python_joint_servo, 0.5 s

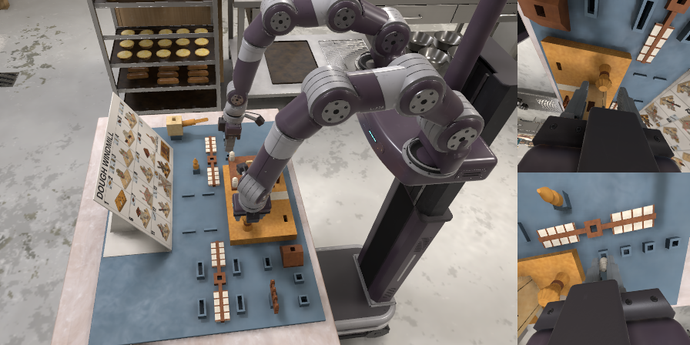R joints 3 66 16 82 4 8 -6, 505 -209 970, 13 0 -99, 0 -100 0, 15. L joints 2 50 32 77 44 29 48, 475 131 1031, 0 -34 -94, 100 0 -1, 54. Torso joints 968. Base. Camera 572 759 1914, -12 -66 -74, -99 13 5
right.servo_j([0.051, 1.154, 0.275, 1.437, 0.064, 0.143, -0.112])
right.gripper.move(0.015)
left.servo_j([0.041, 0.873, 0.550, 1.350, 0.760, 0.510, 0.839])
left.gripper.move(0.054)
torso.move(0.968)
base.move(0.000, 0.000, 0.000)

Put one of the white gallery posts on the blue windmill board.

right.servo_j([0.051, 1.193, 0.299, 1.403, 0.137, 0.093, -0.194])
right.gripper.move(0.008)
left.servo_j([0.025, 0.972, 0.558, 1.265, 0.816, 0.503, 0.806])
